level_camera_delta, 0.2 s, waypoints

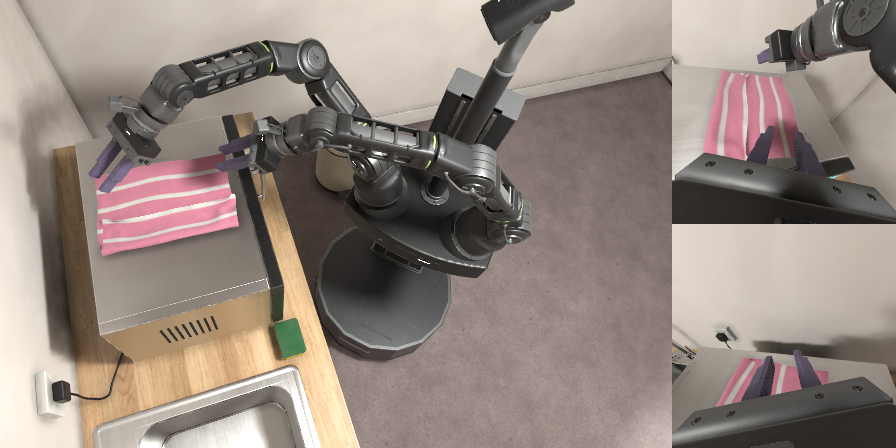R -404 946 560, -62 60 -51, -64 1 77, 34. L -152 942 629, -79 61 8, 6 -6 100, 34. Camera 1322, 9 89 45, 99 -10 0

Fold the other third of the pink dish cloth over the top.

R482503539496500504500 L494502542500509503500
